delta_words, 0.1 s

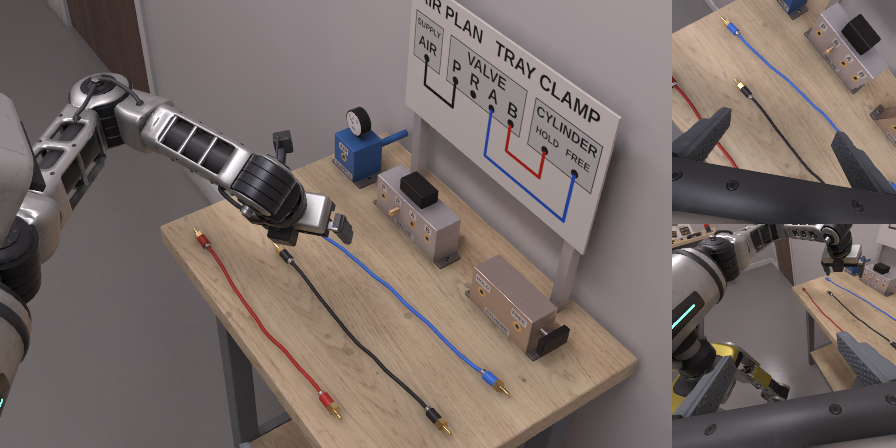R -138 745 435, -27 45 85, 95 -5 32, 110. L -41 920 938, 22 84 49, 95 -7 -31, 110. Base. Camera 1079, 0 70 72, 100 0 0

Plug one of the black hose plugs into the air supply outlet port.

R right 0 L left 10 down 17 away 15 tipaway 3 ccw 7 tipleft 1
